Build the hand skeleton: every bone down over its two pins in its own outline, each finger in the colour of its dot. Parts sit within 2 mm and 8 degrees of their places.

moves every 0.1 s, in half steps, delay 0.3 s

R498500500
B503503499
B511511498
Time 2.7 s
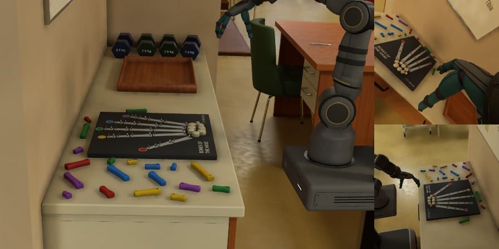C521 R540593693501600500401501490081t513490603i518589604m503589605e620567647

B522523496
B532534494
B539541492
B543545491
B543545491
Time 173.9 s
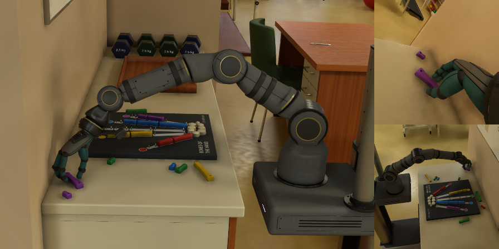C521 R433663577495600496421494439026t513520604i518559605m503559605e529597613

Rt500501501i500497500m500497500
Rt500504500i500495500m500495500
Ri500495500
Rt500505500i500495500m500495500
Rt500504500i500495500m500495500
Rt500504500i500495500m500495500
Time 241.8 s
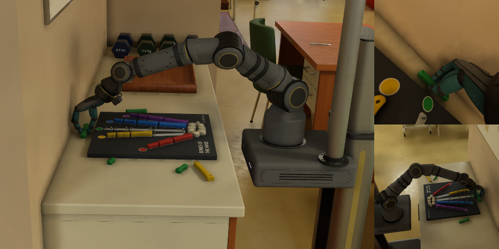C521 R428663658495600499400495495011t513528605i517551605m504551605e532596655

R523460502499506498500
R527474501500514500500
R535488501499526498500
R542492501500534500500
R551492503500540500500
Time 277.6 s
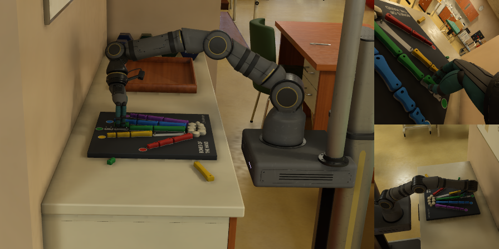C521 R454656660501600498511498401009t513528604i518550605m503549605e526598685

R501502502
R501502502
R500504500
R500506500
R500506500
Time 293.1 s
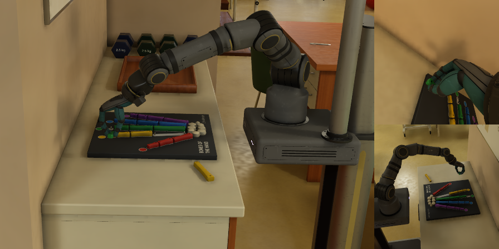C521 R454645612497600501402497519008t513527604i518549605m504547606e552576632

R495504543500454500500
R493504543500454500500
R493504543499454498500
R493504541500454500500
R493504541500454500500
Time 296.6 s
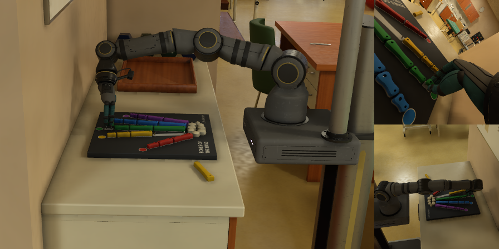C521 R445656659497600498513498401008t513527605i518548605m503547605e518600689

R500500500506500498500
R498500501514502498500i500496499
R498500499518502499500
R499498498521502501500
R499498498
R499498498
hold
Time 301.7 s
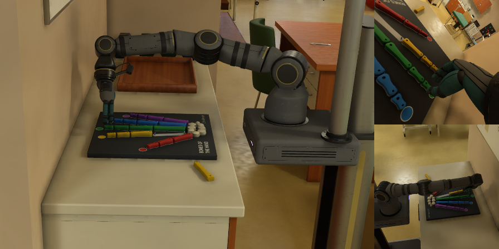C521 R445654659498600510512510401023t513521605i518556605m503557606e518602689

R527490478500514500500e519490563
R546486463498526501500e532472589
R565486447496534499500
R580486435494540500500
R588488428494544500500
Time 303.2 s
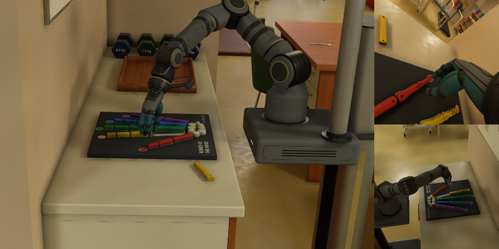C521 R479650630501600504453504412026t512520605i518558605m503558606e538574708

R571504441497538503500e593448367
R571500441494538502500e575470403
R573498439495538503500e551484436
R575504438495540503500e525496456
R575512438495540503500e500504463
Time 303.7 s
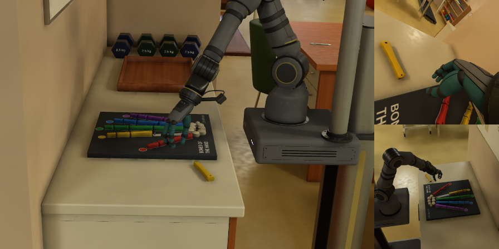C521 R500653614500600501426501432026t512520605i518558605m503558606e556553677

R568514446497534503500
R554512456497528503500
R534508474
hold
hold
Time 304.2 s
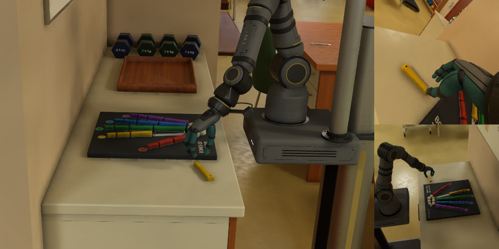C521 R515654602498600498411497455026t512520605i518558605m503558606e562552666

R499500502499502498500
hold
hold
R499498502500500500500
R498500501
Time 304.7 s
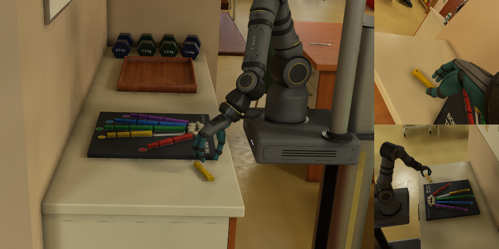C521 R520655598497600498408496461026t512520605i518558605m503558606e560553664

R491502498
R484508496501500502500
R479514493
R479520493
R486524495
R492528500500498500500
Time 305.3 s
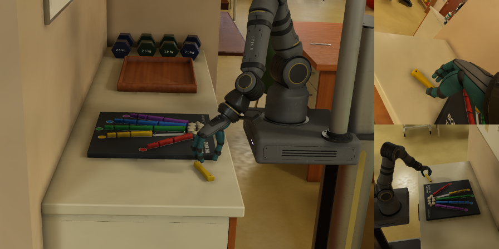C521 R519655598497600498408496462026t512520605i518558605m503558606e559553663

R497526503
R499522504
R499516502
R501510502
R500506500
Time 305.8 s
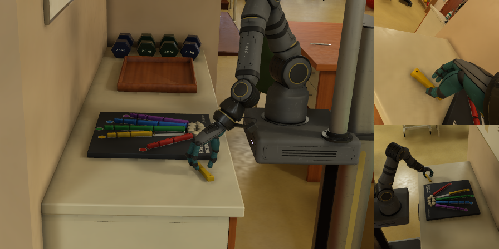C521 R516661597496600498408496462026t512520605i518558605m503558606e553556661

hold
Rt500500499
Rt501500499
hold
R499500502t501503500i500498500m500497500
Rt501504500i500495500m500494499
hold
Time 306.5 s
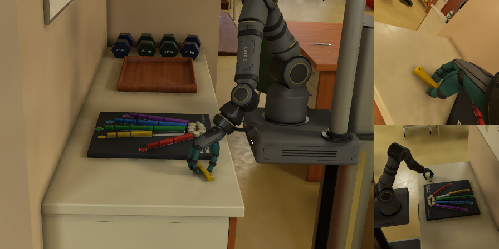C521 R516663597496600498408496461026t512520604i518558605m503558606e552557660

Rt500504500i500495500m500494500
Rt500504500i500495500m500495500
Ri500495500m500495500
Rt500504500i500494500m500494500
Rt500499500i499494500m500499500
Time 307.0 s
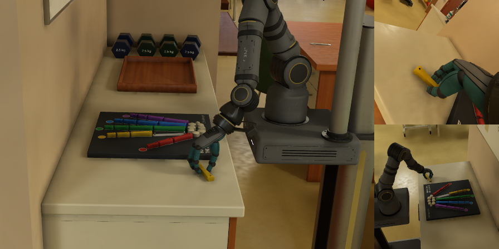C521 R516663597496600498408496461017t513523604i518553605m503552605e552557660

Rt500503499i499498499m500499499
Rt501507498i499496498m501498498
Rt501512497i500496497
Rt501511497i500495498
Rm500497499
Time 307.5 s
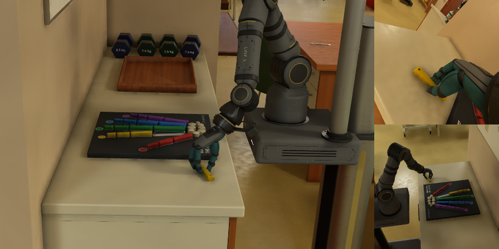C521 R516663597496600498408496461012t513523604i518548606m503549605e552557660

Ri499494498
hold
hold
hold
hold
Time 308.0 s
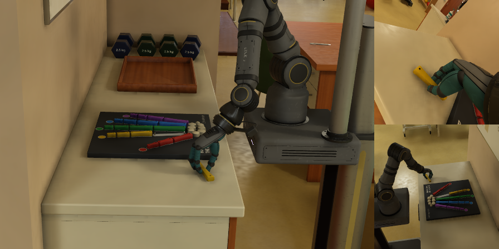C521 R516663597496600498408496461011t513526604i518549605m504549605e552557660

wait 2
R497494503
R497486503
R498474501
R500462500
R500452500
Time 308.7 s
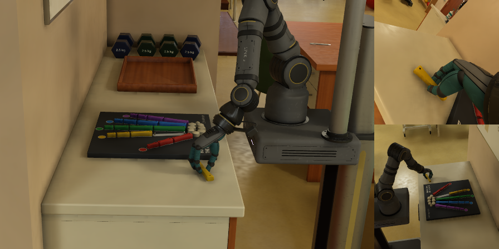C521 R516663597496600498408496461011t513526604i517549605m504549605e552557660

R499446502
R497456511500494500500
R491470521500486500500
R487484535500476500500t500508498
R479490545500468500500
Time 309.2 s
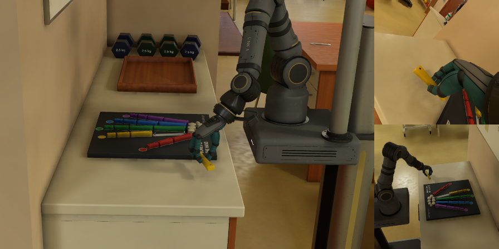C521 R516656597496600498408496461011t513526604i517549605m504549605e557554663

R473490555500460500500
R471490562500456500500
R473492561500458500500e517492533
R476496558501460498500e499498542
R478498556501462498500e484502548
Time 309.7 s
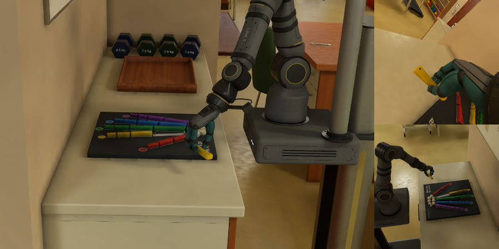C521 R512651604496600497418496444011t513525604i517549605m504549605e565550668

R474496557499460498500e483504546
R471494562500458500500e486504539
R470494564498456501500e484504533
R470496566500454500500e478508533
R470500566500454500500
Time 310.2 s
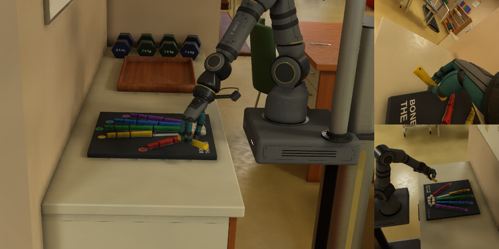C521 R507650616498600497438497422011t513525604i517549605m504549605e566550676

R471500568500454500500
R471502568500454500500
R473502567500454500500
R474504565502454499500
R474504565502454499500
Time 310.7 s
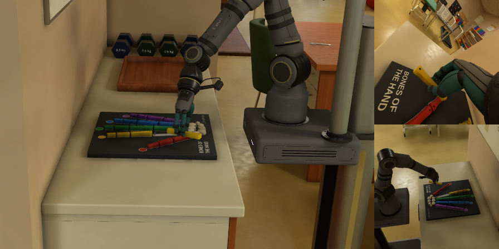C521 R502650628498600496464496407011t513525604i517549605m504549605e561551684

R474506565502454499500
R472508566499454498500
R473508561499456498500e455530518
R477510552500462500500e460526507
R482510540502468499500e468520498
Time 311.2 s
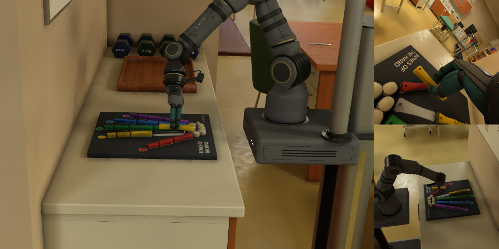C521 R495650643500600496500496400011t513525604i517549605m504549605e553556691

R486512526502478499500e475516499
R492512515e482510495
R498514507500496500500e488506493
R499516502e494502491
R500514500e494502491
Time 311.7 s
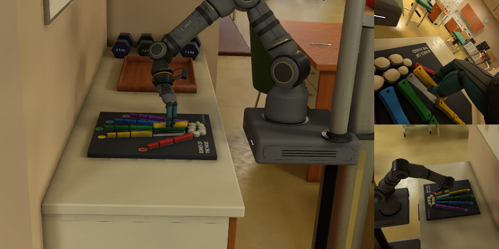C521 R491653652501600496525496403011t513525604i517548605m504549605e545562694

R500512500e495502491
Re498500492
R500504500
hold
hold
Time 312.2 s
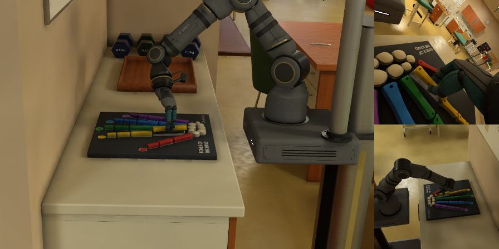C521 R491656652501600496525496403011t513525604i517548605m504549605e543562692

hold
R501500502
R501500504502500499500e499498490
Re499496488
hold
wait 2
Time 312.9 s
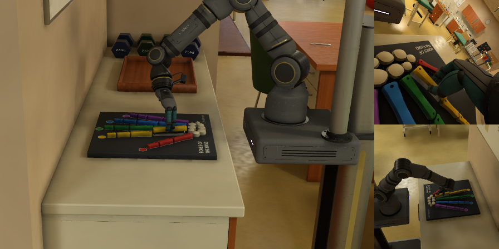C521 R491656652501600497525496403011t513525604i517548605m504549605e543563691

hold
R501502502
hold
R501504502t499509498
hold
R500504500
R500504500
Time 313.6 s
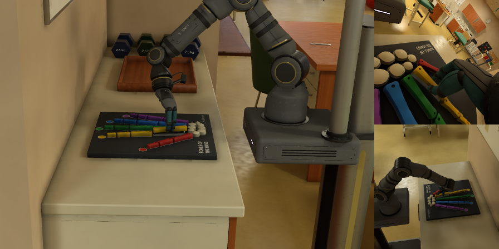C521 R491657653501600497525497403011t513525604i517548605m504549605e542562690

R500504500
hold
hold
hold
R500498500
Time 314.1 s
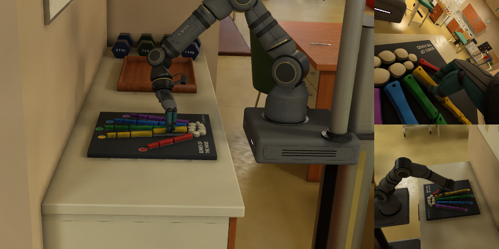C521 R491657653501600497525497403010t512525604i517548605m504549605e542562690

R500496500
R500494500
Rt501509497i501495498
hold
hold
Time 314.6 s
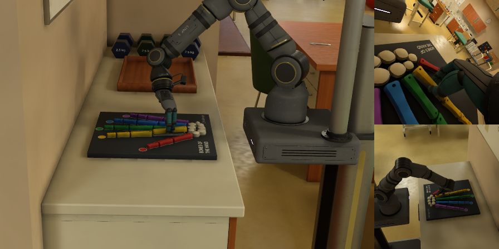C521 R491657653501600497525497403011t512525604i517548605m504549605e542562690

hold
R502498499501500502500
R504500499499502504500
hold
hold
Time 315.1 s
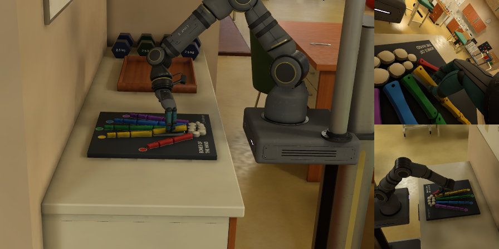C521 R491657652501600497525497403011t512525604i518548605m504549605e542562690

hold
Rt502510498i499496499
R502500499501502502500
hold
R502502499499502504500
R502502499499500504500
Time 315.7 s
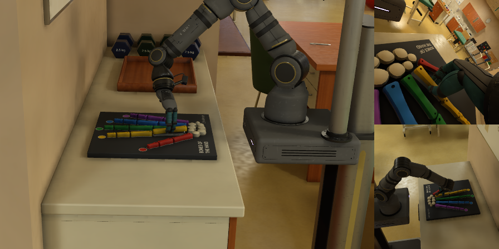C521 R491657652499600497524497403011t512525604i518548605m504548605e543562690

R502502501500500506500
R502504501500500506500
hold
R502504501499500502500
hold
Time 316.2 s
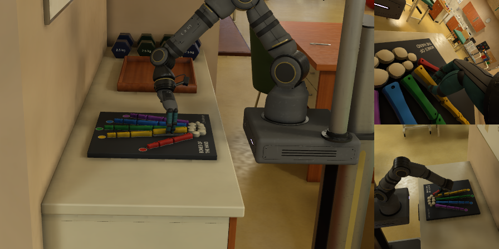C521 R491657652497600497524498403010t512526604i518549605m504549605e544561690

hold
hold
R502500501
hold
R501498502
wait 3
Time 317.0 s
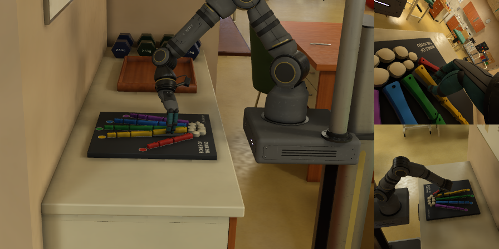C521 R491658652494600496523498403010t512526604i518549605m504549605e545561690

R501500502
hold
R501502502
hold
R501502502
R501502502
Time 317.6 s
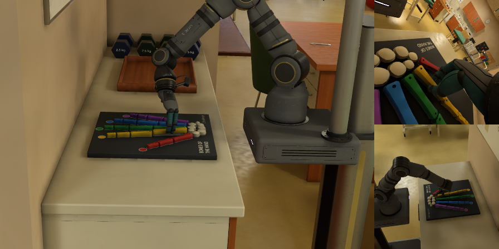C521 R491658652495600496523498403011t512526604i518549605m504549606e544561690

hold
hold
hold
R502502499
R500504500
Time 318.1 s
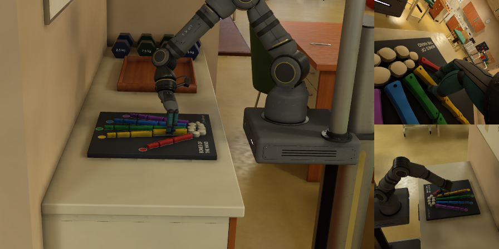C521 R491658653494600496523498403010t512526604i518549605m504549606e544561690

R500506500
hold
hold
R500502500
hold
hold
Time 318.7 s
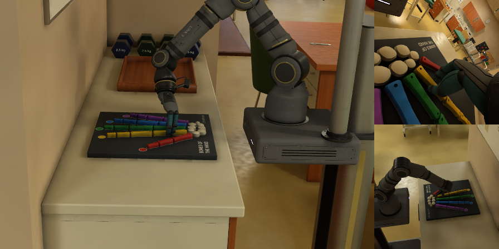C521 R491659652494600496523498403010t512526604i518549605m504549606e544561690

R500500500t502507498
Rt501502500i500499500m500499500
R500498500t500499500i500501500m500501500
R501496502t500499500i500502500m500502500
R501490502t500498500i500502500m500502500
R501484504t500498500i500503500m500503500
R501474504
R499468504t501500500i500503500m500503500
R498464501t500501500
R498466499
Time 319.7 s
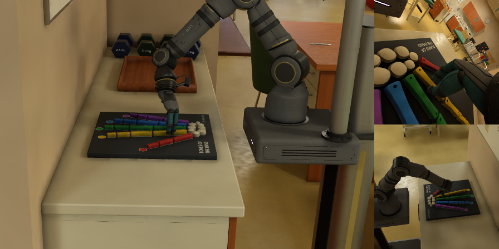C521 R491657653494600496524498403016t512523605i518552606m504552606e545561690

R499476498t500501500
hold
hold
hold
R499486504t500498500i500502500m500502500
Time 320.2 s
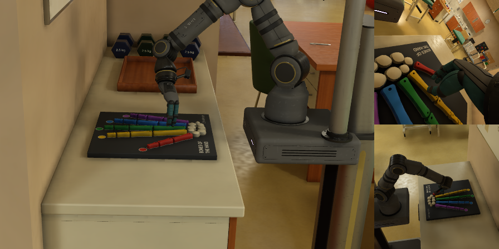C521 R491651653494600496523498403018t512524605i518555606m503554606e548558689

R499474511t500493500i500508500m500508500
R494468522500502500500t500487500i500513500m500513500
R488474539501504498500t500483500i500516500m500517500
R479478562503510497500t500481500i500518500m500518500
R472476582503512495500t500481500i500518500m500518500
R468472596505516495500t500482498i500515499m500518499
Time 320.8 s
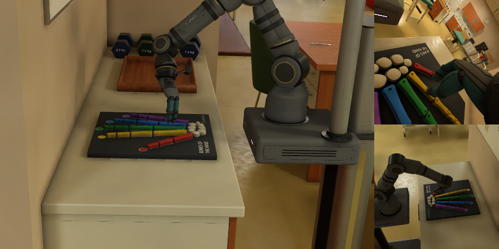C521 R491648654494600496523498403030t512518605i518561606m503561606e550557688

R465472601505516495500i500511498
R465470601505516495500
R464470599505516495500
R471474584503514495500
R478482566503510495500
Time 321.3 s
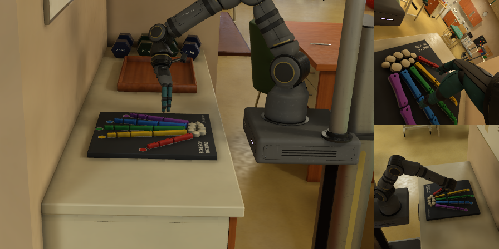C521 R486643670497600499515500401081t512492604i518586605m503587606e549558691

R488490540
R495496518
hold
hold
hold
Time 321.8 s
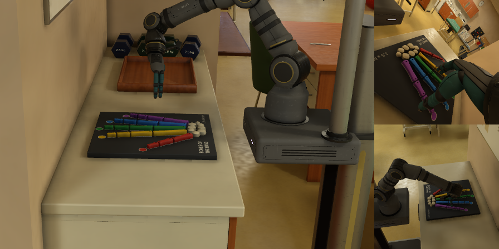C521 R480638686501600501506501400081t512490603i518589604m503590605e547561695

hold
hold
R499500498
hold
hold
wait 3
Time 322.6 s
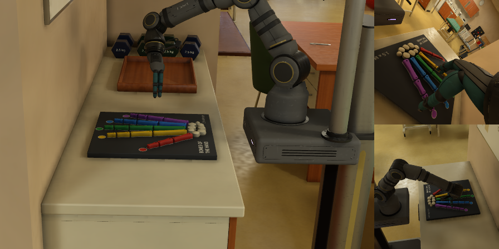C521 R480638687501600502506502400081t512490603i518589604m503590605e546561695

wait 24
R496496516500502500500
R492490531500506500500e498508517
R482482557500510500500
R477478575500512500500
R472472588500512500500e479524520
R474472594500514500500e474528517
R471472593500514500500e469534517
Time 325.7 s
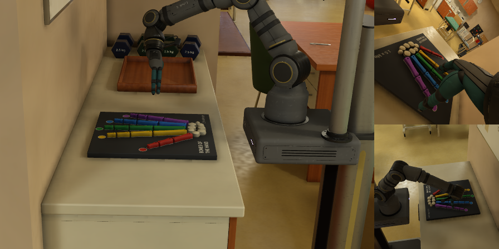C521 R478636692501600502502501400081t512490603i518589604m503590605e546562697

R472474588500514500500
R474478573500510500500
R478484558500508500500
R489490534
R494496516
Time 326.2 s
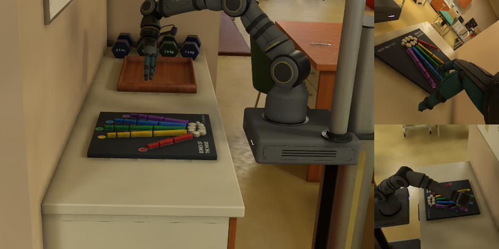C521 R473630711501600501493501400081t512490603i518589604m503590605e541568702

hold
hold
hold
hold
hold
